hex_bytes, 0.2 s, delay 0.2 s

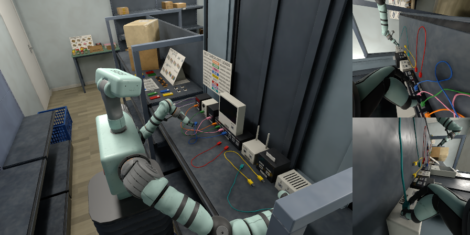R 443 836 600, 66 69 30, -39 -2 92, 4, tips 16 27 105, 16 50 106, 6 38 53. L 46 766 1122, 56 72 40, -58 0 82, 14, tips 13 -21 104, 13 -58 105, 5 -37 62. Base. Camera 882, -4 53 85, 100 7 0

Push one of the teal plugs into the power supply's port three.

800800800800800800FFF800800800800800800800800800800800800800800800D19800800800800800800800800800800800800
